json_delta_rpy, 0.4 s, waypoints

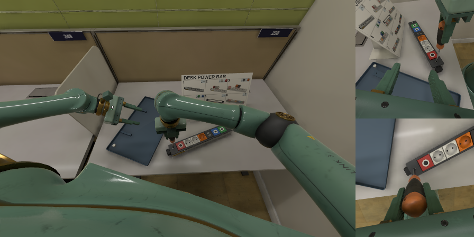R 344 111 953, 2 0 -100, 39 -92 1, 33. L 374 278 999, 34 -75 -57, -94 -19 -30, 55. Base. Head 16 54. Camera 116 20 1425, 56 16 -81, 27 -96 0

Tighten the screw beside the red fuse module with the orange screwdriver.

{"right": {"position": {"x": 1.1, "y": 0.8, "z": -2.4}, "rotation": {"roll": 0.3, "pitch": 0.4, "yaw": -40.8}, "grip": 0.21}, "left": {"position": {"x": 0.4, "y": 0.1, "z": -0.2}, "rotation": {"roll": -0.2, "pitch": 0.0, "yaw": 0.1}}}
